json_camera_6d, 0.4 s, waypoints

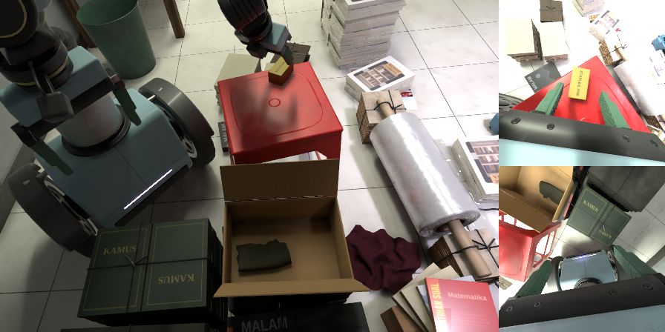R -223 -38 453, 11 56 82, -69 64 -35, 110. L 67 -275 757, 39 13 91, 81 41 -41, 63. Camera 979, -11 -56 -82
{"right": {"position": [-0.223, -0.038, 0.453], "rotation": [0.717, 0.527, -0.456, -0.688, 0.637, -0.347], "gripper": 0.110}, "left": {"position": [0.067, -0.275, 0.757], "rotation": [0.429, -0.901, -0.057, 0.814, 0.414, -0.407], "gripper": 0.063}}

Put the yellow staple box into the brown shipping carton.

{"right": {"position": [-0.223, -0.038, 0.454], "rotation": [0.717, 0.527, -0.456, -0.689, 0.637, -0.347], "gripper": 0.110}, "left": {"position": [0.069, -0.283, 0.763], "rotation": [0.407, -0.912, -0.059, 0.834, 0.397, -0.384], "gripper": 0.067}}
